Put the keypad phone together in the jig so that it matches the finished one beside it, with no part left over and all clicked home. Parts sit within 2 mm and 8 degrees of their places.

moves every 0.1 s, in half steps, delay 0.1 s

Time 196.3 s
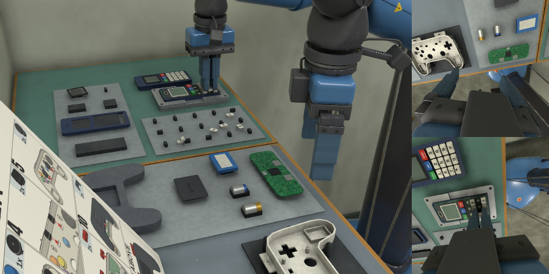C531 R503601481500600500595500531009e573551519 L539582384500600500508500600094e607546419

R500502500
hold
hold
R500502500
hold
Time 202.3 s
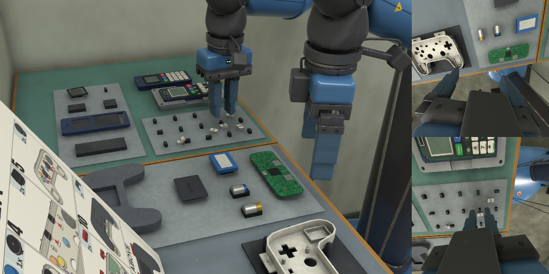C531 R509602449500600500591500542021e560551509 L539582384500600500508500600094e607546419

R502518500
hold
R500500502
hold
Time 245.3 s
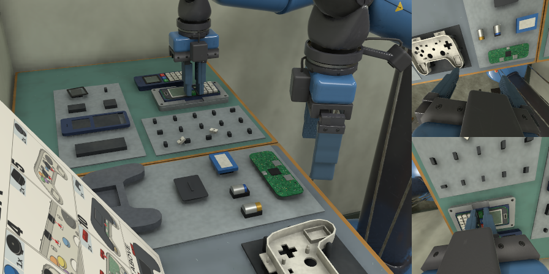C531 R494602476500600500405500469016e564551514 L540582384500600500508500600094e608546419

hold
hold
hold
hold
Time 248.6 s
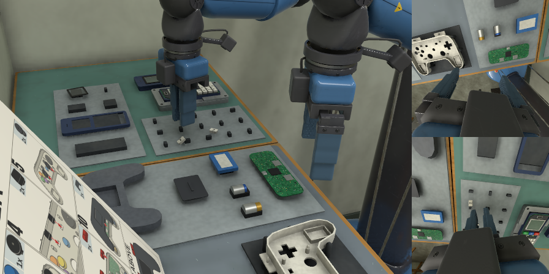C531 R490599437500600500448500585016e545546493 L539582384500600500508500600094e607546419

R495514468500524500500
R498524482
R501528496498504500500
R502518500
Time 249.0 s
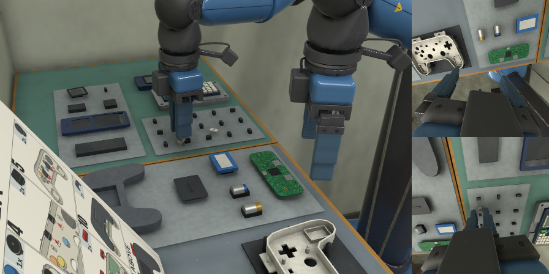C531 R489603431500600501460499592016e543545491 L539582384500600500508500600094e607546419

hold
hold
hold
hold
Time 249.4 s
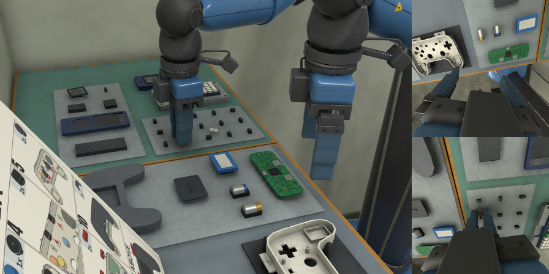C531 R489605431500600500460500592016e543545491 L539582384500600500508500600094e607546419

R500500500500500500497
hold
hold
R500498502500500500497
hold
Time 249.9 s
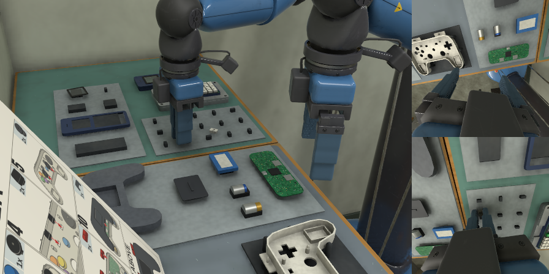C531 R489605431500600500460500592010e543545491 L539582384500600500508500600094e608546418

R500500500500500500497
hold
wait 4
R498500498
R493498497
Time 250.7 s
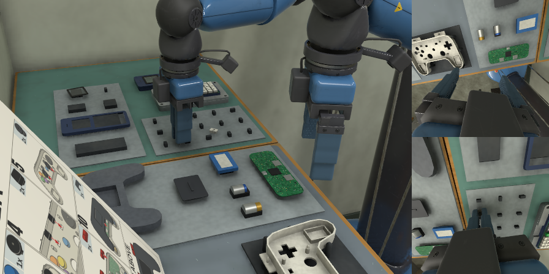C531 R489605431500600500460500592009e543545491 L539582384500600500508500600094e607546419

R491498498
R493500495
R493500495
R493500497
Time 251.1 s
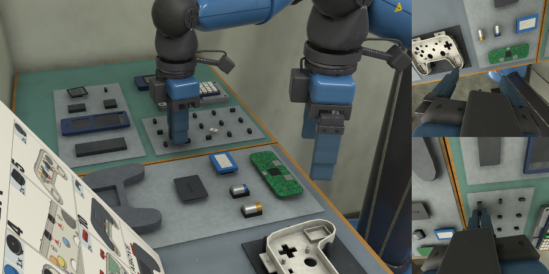C531 R487604430500600500460500592009e542545489 L539582384500600500508500600094e608546418

R496500499
hold
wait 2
R500500500500500500508
hold
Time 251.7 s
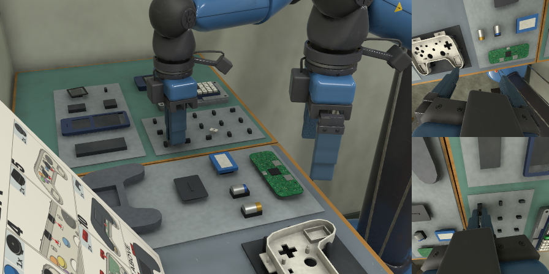C531 R487605430500600500460500592009e541544489 L539582384500600500508500600094e608546418

hold
hold
hold
hold
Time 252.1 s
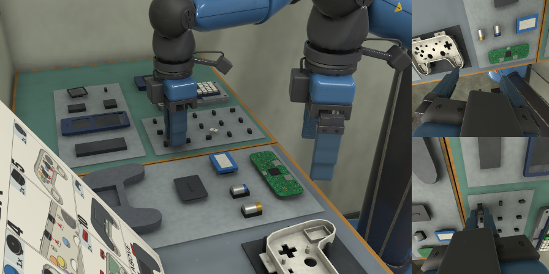C531 R487605430500600500460500592017e541544489 L539582384500600500508500600094e607546419

R500500502
R500502502
R500502500
R500504500
hold
R502502500
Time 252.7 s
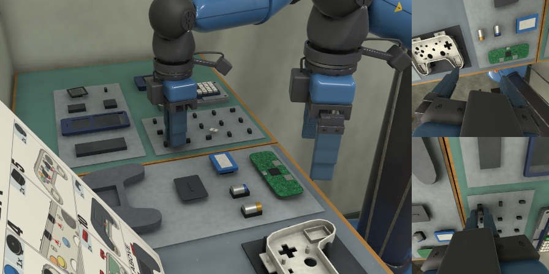C531 R487605430500600500460500592017e541544489 L539582384500600500508500600094e607546419

hold
hold
hold
R500500500500500500497
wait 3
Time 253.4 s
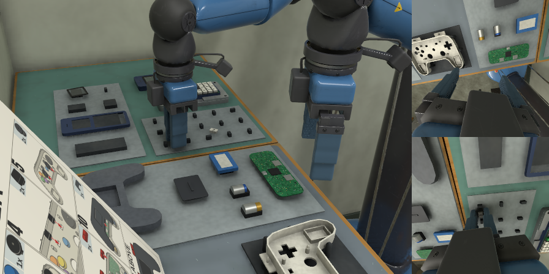C531 R487606430500600500460500592014e541544489 L539582384500600500508500600094e607546419

R500498500500500500497
hold
R500500500500500500497
hold
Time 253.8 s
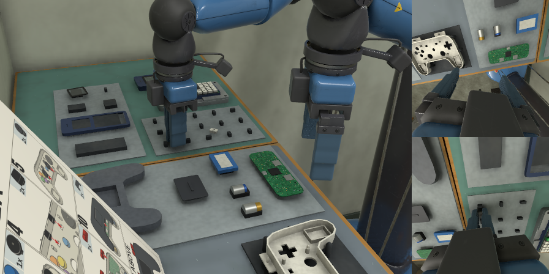C531 R487606430500600500460500592009e541544489 L539582384500600500508500600094e608546418

R500500502
hold
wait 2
R500484500
R500468502500502500500
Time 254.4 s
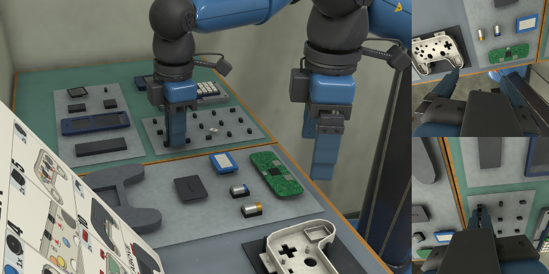C531 R487604430500600500460500592009e541544489 L539582384500600500508500600094e607546419

R502468508500514500500
R504476518500528500500
R506486527500532500500
R505496532500532500500
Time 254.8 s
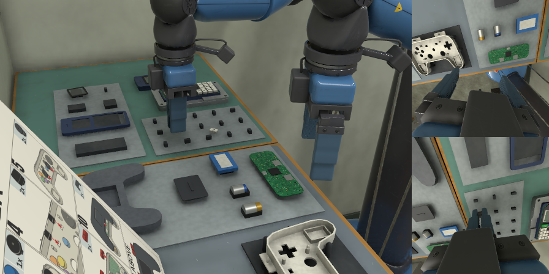C531 R488599434500600500477500597009e543546492 L539582384500600500508500600094e607546418

R506500536502534500500
R506500536500534500500
R506502536500532500500
R505500534500532500500
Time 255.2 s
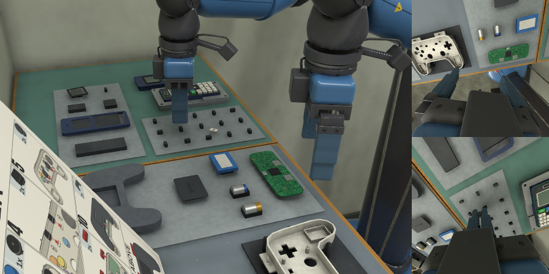C531 R489599442500600500502500600009e546548497 L539582384500600500508500600094e607546418

R507500533500532500500
R508500535500532500500
R506500536500532500500
R505500534502532500500
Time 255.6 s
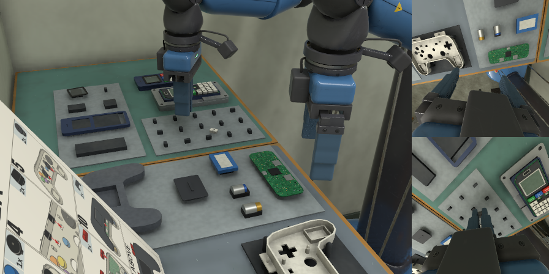C531 R490599450500600500527500596009e550549502 L539582384500600500508500600094e607546418

R506500536502532500500
R506498536500532500500
R508500535500534500500
R508500535500532500500
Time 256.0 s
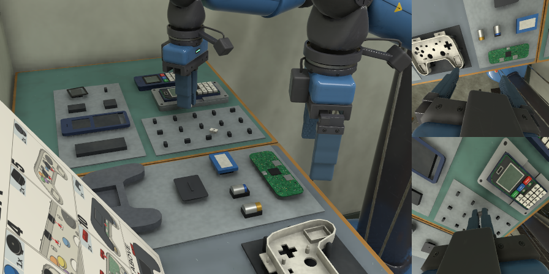C531 R492599458500600500551500586009e554550506 L539582384500600500508500600094e607546418

R507498533500532500500
R507500533500532500500
R505500534500532500500
R506500536500532500500
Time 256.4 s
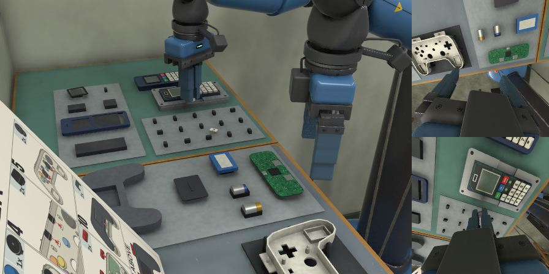C531 R493599465500600499571500570009e558551510 L539582384500600500508500600094e608546418

R506498536500532500500
R506500536502534500500
R505500534502534500500
R507500533500532500500
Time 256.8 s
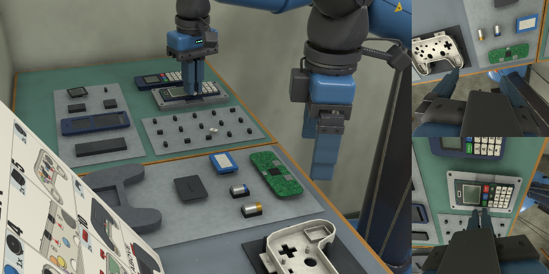C531 R494599473500600500587500550009e562551513 L539582384500600500508500600094e608546418

R508500535500532500500
R505500534500530500500
R505506532500518500500
R504512526
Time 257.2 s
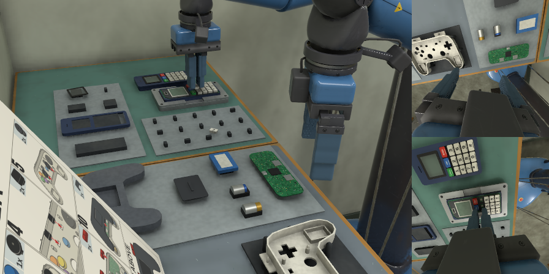C531 R495599480500600499595500531009e567551515 L539582384500600500508500600094e608546418

R503508514
R501502504
hold
hold
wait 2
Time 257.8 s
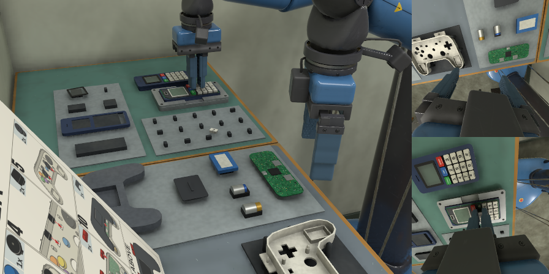C531 R496601482500600499595500531009e568551516 L539582384500600500508500600094e608546418

R500502502
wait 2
R500500500
R500502500
hold
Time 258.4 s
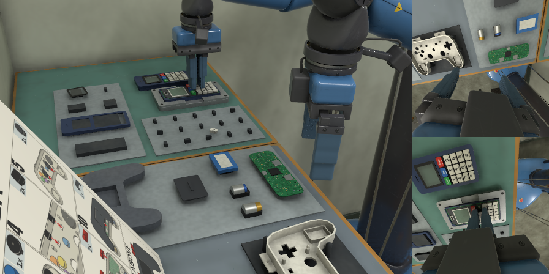C531 R496601482500600499595500531009e568551516 L539582384500600500508500600094e607546419

R500502500
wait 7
R500500500500500500507
hold
R502500500
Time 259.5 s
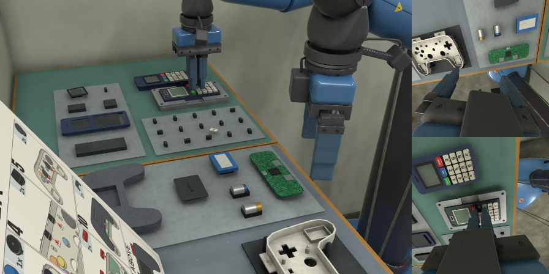C531 R496601482500600500595500531009e568551516 L539582384500600500508500600094e607546419

hold
R500500500
hold
hold
R498496500
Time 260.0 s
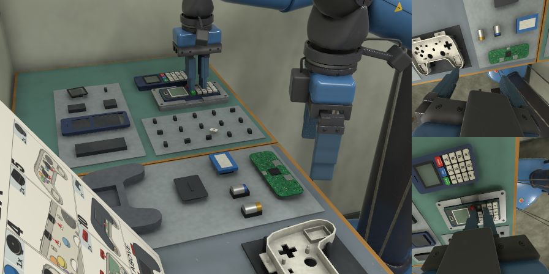C531 R496601482500600500595500531016e568551516 L539582384500600500508500600094e608546418

R496492501
R488494501
R482498500
R484500500
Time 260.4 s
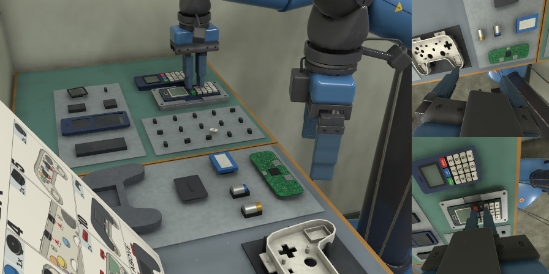C531 R493600482500600499595500531016e566551515 L539582384500600500508500600094e608546418

R490502500
hold
R500500500
hold
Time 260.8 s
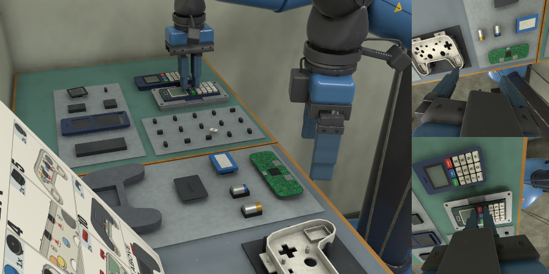C531 R492601482500600500595500531016e564551514 L539582384500600500508500600094e607546418

hold
hold
R500502500
hold
R500502500
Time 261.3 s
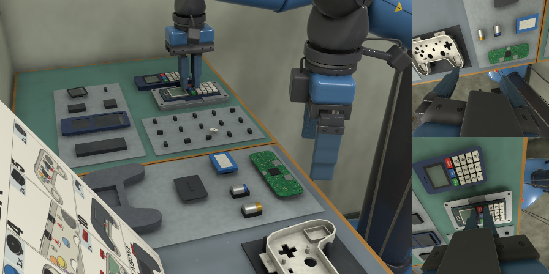C531 R492601482500600500595500531016e565551514 L539582384500600500508500600094e607546419

R500504500
hold
R500502500
R500504500
